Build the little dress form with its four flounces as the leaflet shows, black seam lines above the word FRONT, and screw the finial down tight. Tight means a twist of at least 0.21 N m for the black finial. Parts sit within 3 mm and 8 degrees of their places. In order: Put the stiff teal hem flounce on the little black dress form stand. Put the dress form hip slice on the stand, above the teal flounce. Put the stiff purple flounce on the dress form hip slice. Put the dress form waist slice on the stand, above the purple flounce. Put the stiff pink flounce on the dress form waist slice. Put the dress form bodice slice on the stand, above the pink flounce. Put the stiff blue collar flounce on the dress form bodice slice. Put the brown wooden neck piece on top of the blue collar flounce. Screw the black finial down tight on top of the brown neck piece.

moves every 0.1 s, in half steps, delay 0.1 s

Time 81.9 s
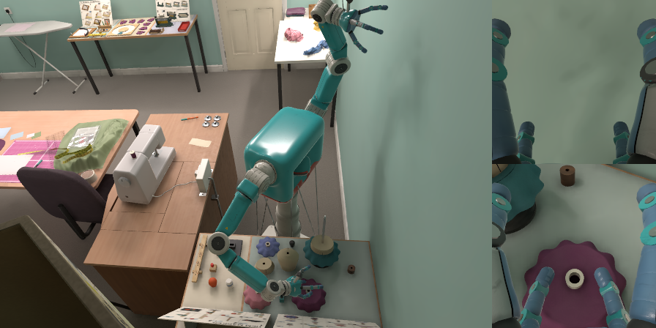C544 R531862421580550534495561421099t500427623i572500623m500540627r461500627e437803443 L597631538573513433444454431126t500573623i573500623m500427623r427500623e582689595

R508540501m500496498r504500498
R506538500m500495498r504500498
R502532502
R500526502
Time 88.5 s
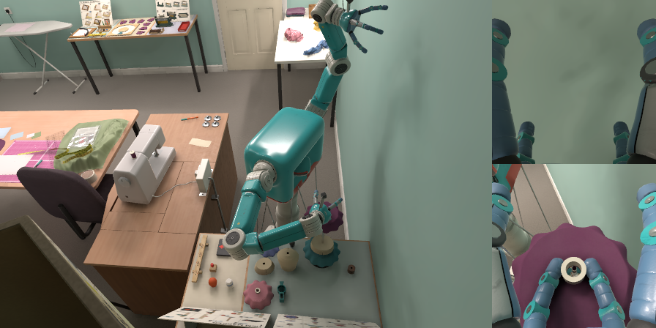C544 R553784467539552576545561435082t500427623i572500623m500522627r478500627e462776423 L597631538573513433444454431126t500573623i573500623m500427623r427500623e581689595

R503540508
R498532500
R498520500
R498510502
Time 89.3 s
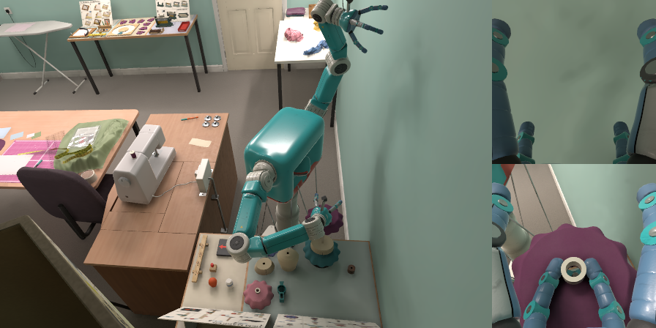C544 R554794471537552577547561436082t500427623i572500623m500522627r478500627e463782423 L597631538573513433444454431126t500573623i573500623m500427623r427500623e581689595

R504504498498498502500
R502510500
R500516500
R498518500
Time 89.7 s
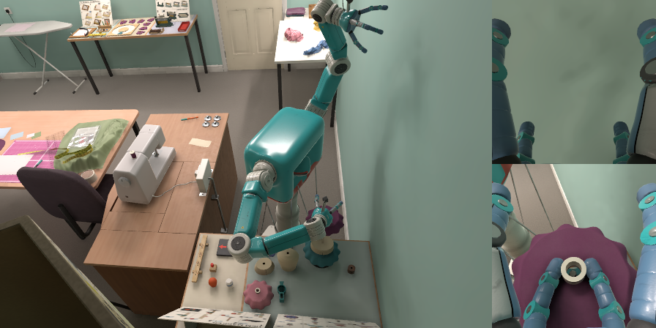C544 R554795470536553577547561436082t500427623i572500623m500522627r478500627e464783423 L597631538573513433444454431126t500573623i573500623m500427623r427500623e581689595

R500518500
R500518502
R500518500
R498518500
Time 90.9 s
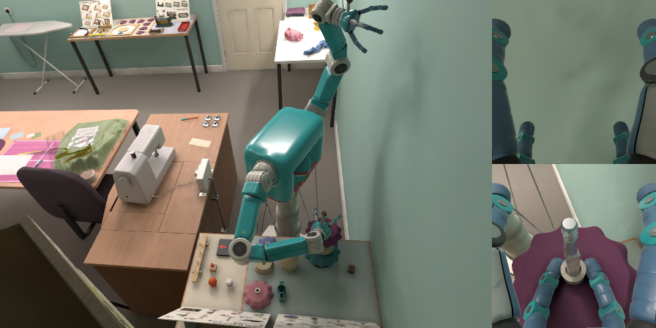C544 R554820470536552577547561436082t500427623i572500623m500522627r478500627e463795426 L597631538573513433444454431126t500573623i573500623m500427623r427500623e581689595

R500568500m500497500
R498568500
R498566500
R500560502
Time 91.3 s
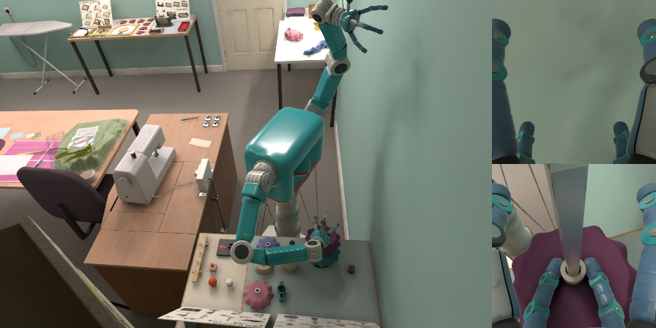C544 R554836470536552577547561436081t500427623i572500623m500522627r477500627e463803429 L597631538573513433444454431126t500573623i573500623m500427623r427500623e581689595

R500550502
R498534502
R498518500
R500506500
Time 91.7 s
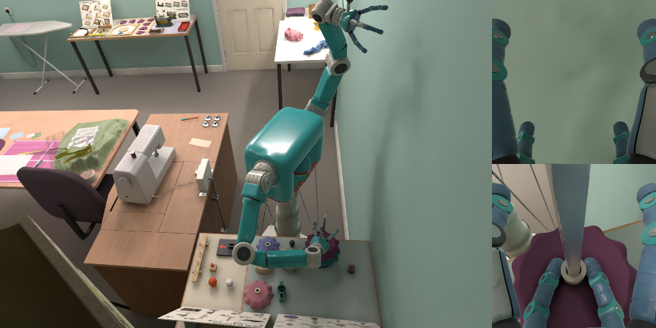C544 R554848470536552577547561436081t500427623i572500623m500522628r477500627e463808432 L597631538573513433444454431126t500573623i573500623m500427623r427500623e581689595

hold
hold
hold
Rm500507500r493500500
Rm500506499r494500499
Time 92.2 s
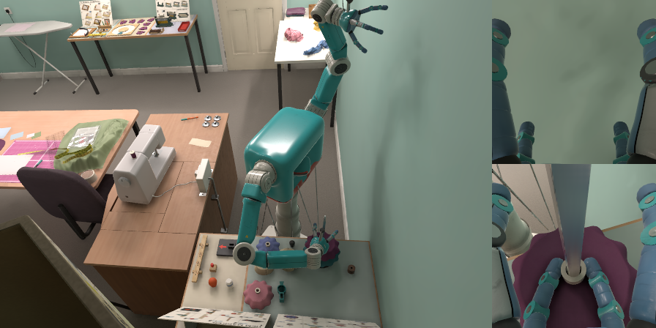C544 R554849470536552577547561436081t500427623i572500623m500522628r477500627e463809432 L597631538573513433444454431126t500573623i573500623m500427623r427500623e581689595

Rm500506499r494500499
Rm500506499r494500499
Rm500508500r491500500
Rm500512501r488500501
hold
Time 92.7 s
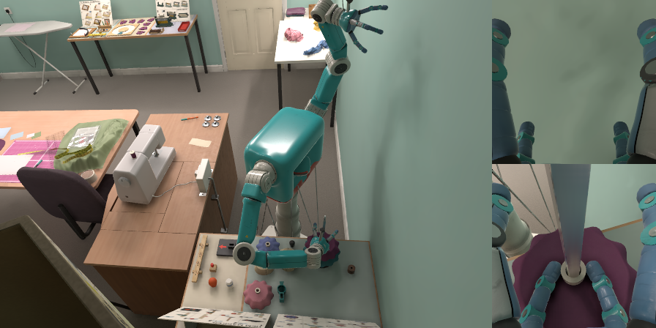C544 R554848470536552577547561436086t500427623i572500623m500526625r473500625e463809432 L597631538573513433444454431126t500573623i573500623m500427623r427500623e581689595

hold
Rm500511502r491500502
Rm500515502r489500502
Rr486500501
Rm500515501r485500501
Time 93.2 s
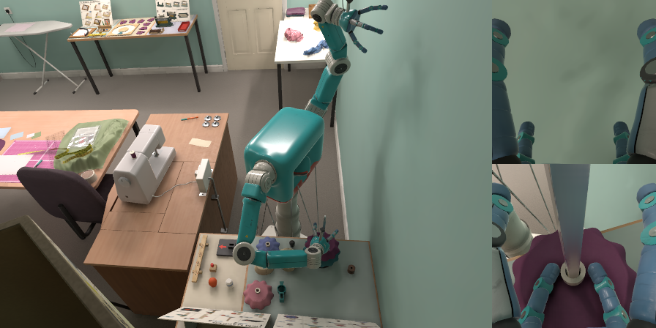C544 R554848470536552577547561436089t500427623i572500623m500530626r470500626e463809432 L597631539573513433444454431126t500573623i573500623m500427623r427500623e581689595

R496500498m500511501r489500501
R491478487m500503501r498500501
R484454469t500499500m500499500r502500500
R474438446t500497499m500500498r500500498e479448484
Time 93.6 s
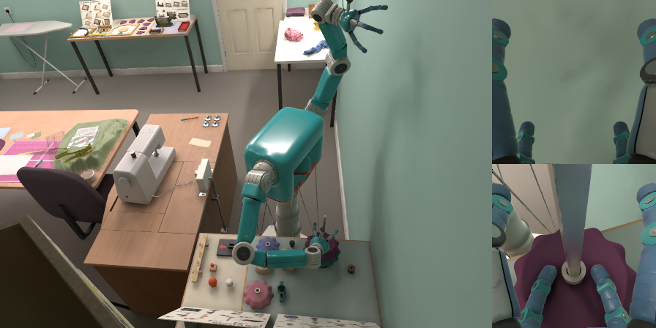C544 R554846469536553577547561436095t500427623i572500623m500536627r463500627e463807432 L597631539573513433444454431126t500573623i573500623m500427623r427500623e581689595

R463440429m500515497r484500497 L498496502
R448446424t500499500m500531496r468500497
R433454433502498500500t500501501m500535497r465500497
R412464456504498498500t500502501m500526498r475500498
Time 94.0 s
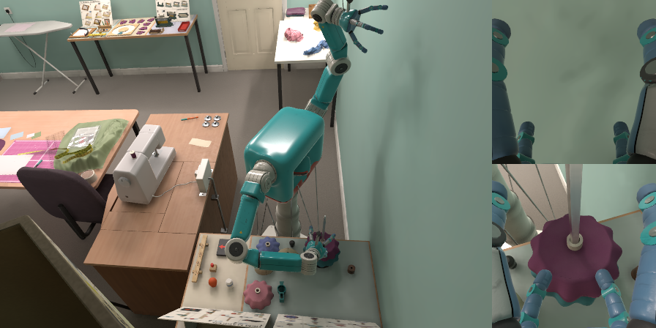C544 R548836457536553577547561436103t500425622i572500623m500541625r458500625e456796429 L597631538573513433444454431126t500573623i573500623m500427623r427500623e582689595

R398474482506498498500
R392478498506498498500
R392480502506498498500t500501500
R394486504506496498500e437448539
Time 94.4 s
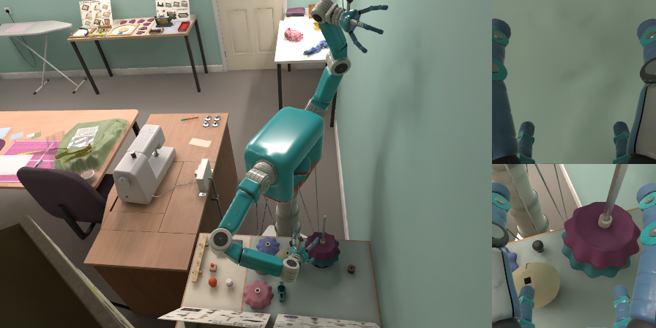C544 R525829449537550579549562438126t500427623i572500623m500573623r427500623e441783434 L597631538573513433444454431126t500573623i573500623m500427623r427500623e582689595

R394494506506496498500e437476547
R395510512506496498500
R395528518508496497500
R408550525508498497500
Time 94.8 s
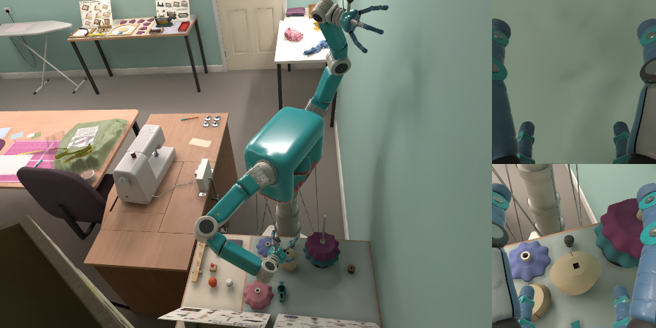C544 R503828451536546581552563442126t500427623i572500623m500573623r427500623e427775443 L597631538573513433444454431126t500573623i573500623m500427623r427500623e582689595

R426568534508498497500
R445582538508496497500
R457590539506496498500
R468588532504498498500
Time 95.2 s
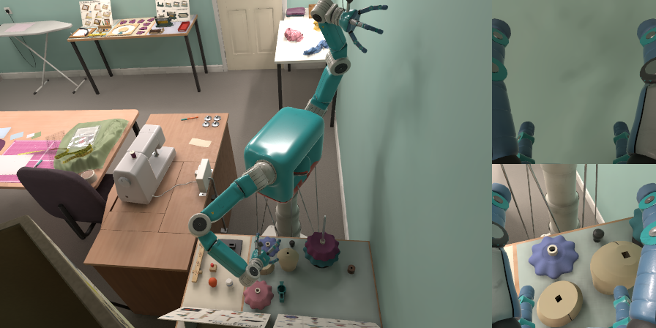C544 R486842457536540584554565446126t500427623i572500623m500573623r427500623e420783452 L597631538573513433444454431126t500573623i573500623m500427623r427500623e582689595

R478580526502498500500
R489558515
R496534504500500500500
R500512500500500500500
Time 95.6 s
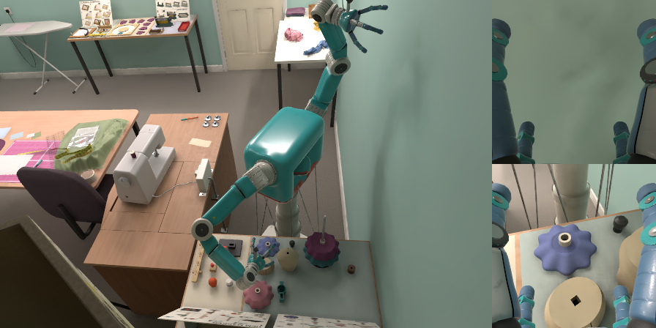C544 R481859463535537586556566449126t500427623i572500623m500573623r427500623e420794456 L597631538573513433444454431126t500573623i573500623m500427623r427500623e582689595

R500502500
hold
hold
hold
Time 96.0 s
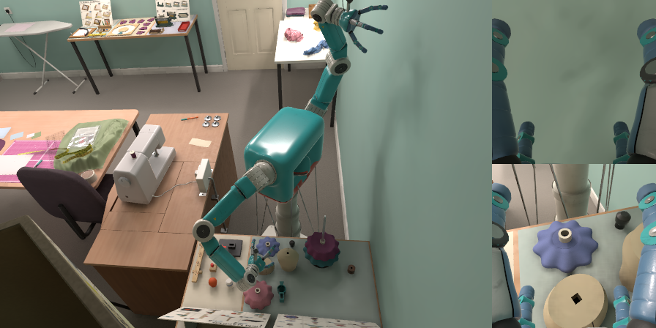C544 R481861463535537586556566449126t500427623i572500623m500573623r427500623e421796456 L597631538573513433444454431126t500573623i573500623m500427623r427500623e582689595

hold
R502516500
R506534500500502500500
R506540498
R504538498498502500500
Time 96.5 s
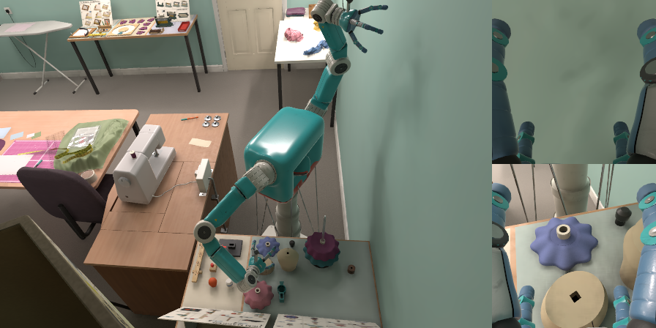C544 R482865463535537586555566449126t500427623i572500623m500573623r427500623e422799456 L597631538573513433444454431126t500573623i573500623m500427623r427500623e582689595

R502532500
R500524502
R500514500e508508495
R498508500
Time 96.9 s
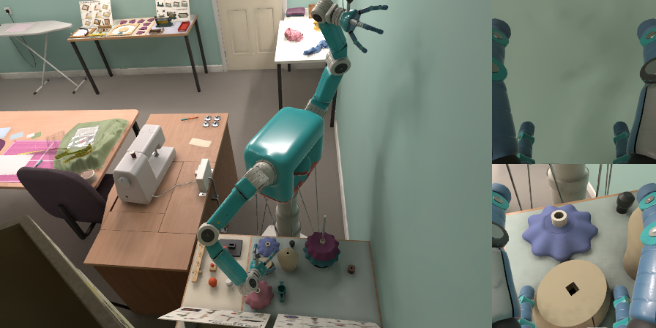C544 R482872463536538585555565448126t500427623i572500623m500573623r427500623e425805457 L597631538573513433444454431126t500573623i573500623m500427623r427500623e582689595

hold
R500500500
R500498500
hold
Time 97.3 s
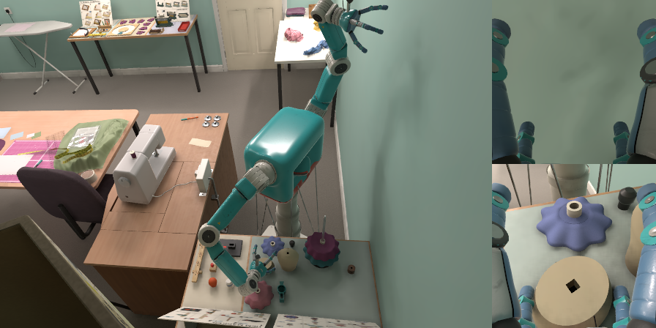C544 R482874463536538585555565448126t500427623i572500623m500573623r427500623e425806457 L597631538573513433444454431126t500573623i573500623m500427623r427500623e582689595

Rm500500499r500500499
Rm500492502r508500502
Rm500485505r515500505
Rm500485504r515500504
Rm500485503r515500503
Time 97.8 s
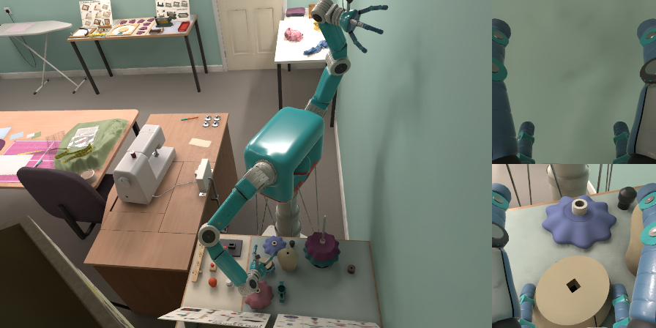C544 R482874463536538585555565448126t500427623i572500623m500567625r433500625e425806457 L597631538573513433444454431126t500573623i573500623m500427623r427500623e582689595

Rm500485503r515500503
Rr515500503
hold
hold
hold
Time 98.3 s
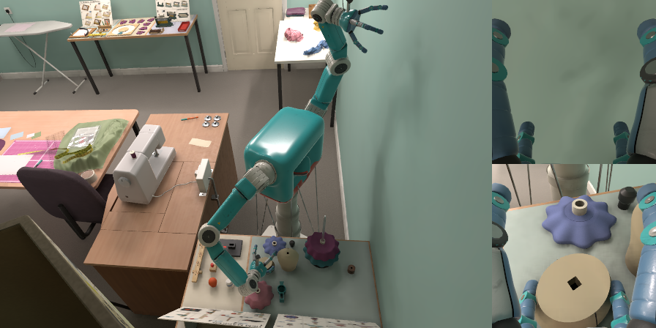C544 R482874463536538585555565448124t500428623i572500623m500565626r436500626e425806457 L597631538573513433444454431126t500573623i573500623m500427623r427500623e582689595

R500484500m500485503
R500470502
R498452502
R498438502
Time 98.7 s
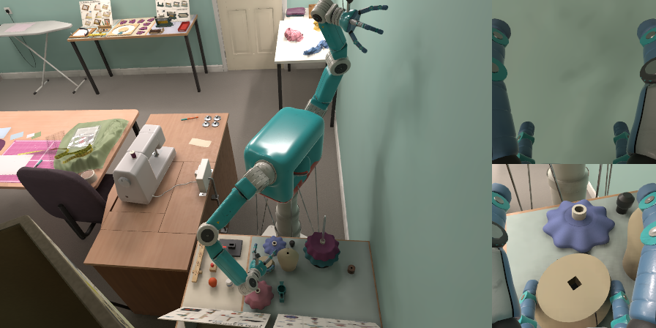C544 R482871463536538585555565448124t500428623i572500623m500565626r436500626e424804456 L597631538573513433444454431126t500573623i573500623m500427623r427500623e582689595

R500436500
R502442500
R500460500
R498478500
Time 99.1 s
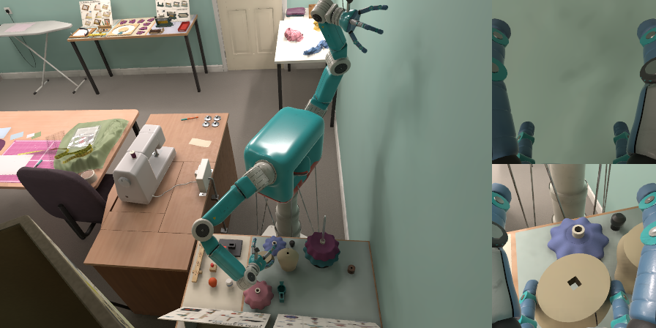C544 R482858463536538585555565447124t500428623i572500623m500565626r436500626e420794456 L597631538573513433444454431126t500573623i573500623m500427623r427500623e582689595

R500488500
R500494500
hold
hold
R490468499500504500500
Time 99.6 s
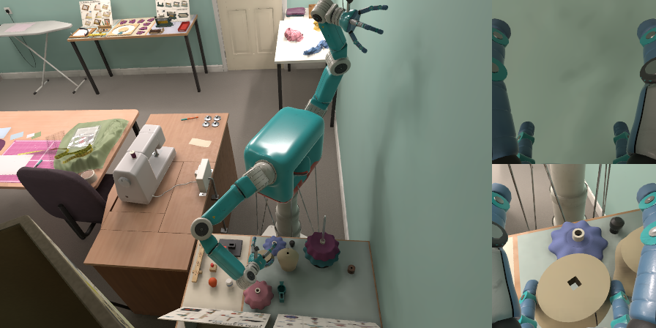C544 R482856463536538585555565448124t500428623i572500623m500565626r436500626e420792456 L597631538573513433444454431126t500573623i573500623m500427623r427500623e582689595

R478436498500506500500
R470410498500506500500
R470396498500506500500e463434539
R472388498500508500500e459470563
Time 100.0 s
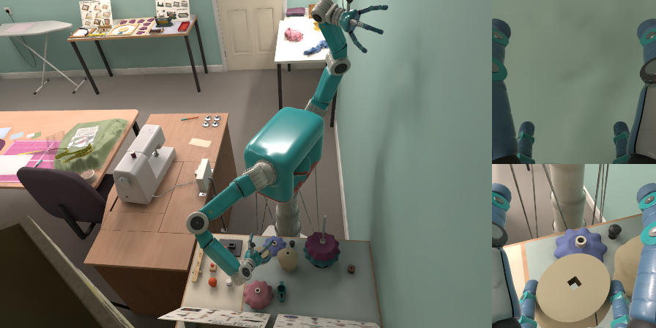C544 R478845462539538584553565445124t500428623i572500623m500565626r436500626e415781458 L597631538573513433444454431126t500573623i573500623m500427623r427500623e582689595

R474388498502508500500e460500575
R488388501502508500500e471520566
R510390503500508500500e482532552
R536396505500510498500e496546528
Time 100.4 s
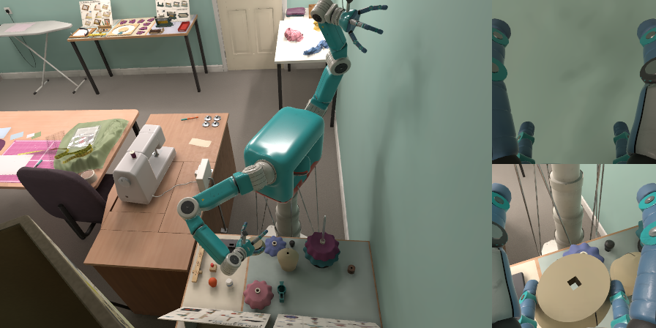C544 R474825462543539581550565443124t500428623i572500623m500564626r436500626e407778472 L597631538573513433444454431126t500573623i573500623m500427623r427500623e582689595

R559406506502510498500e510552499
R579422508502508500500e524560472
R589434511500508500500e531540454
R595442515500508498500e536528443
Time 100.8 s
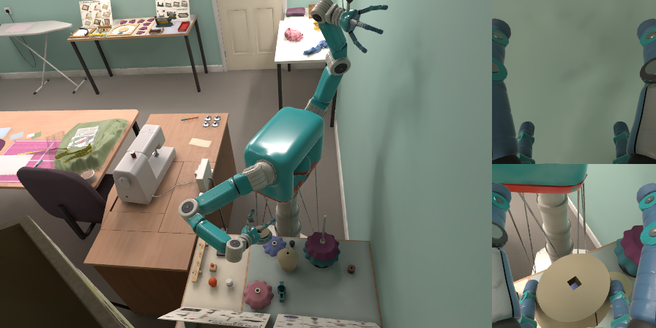C544 R486802463549539578545565439123t500428623i572500623m500564626r436500626e409789473 L597631539573513433444454431126t500573623i573500623m500427623r427500623e582689595

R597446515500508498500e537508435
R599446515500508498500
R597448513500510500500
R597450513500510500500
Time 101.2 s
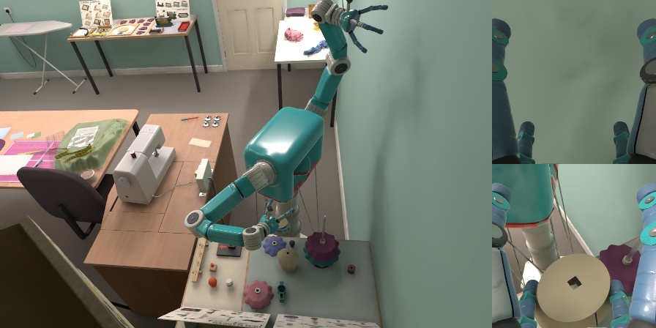C544 R504792466553540575543564436123t500428623i572500623m500564626r436500626e417790459 L597631538573513433444454431126t500573623i573500623m500427623r427500623e582689595

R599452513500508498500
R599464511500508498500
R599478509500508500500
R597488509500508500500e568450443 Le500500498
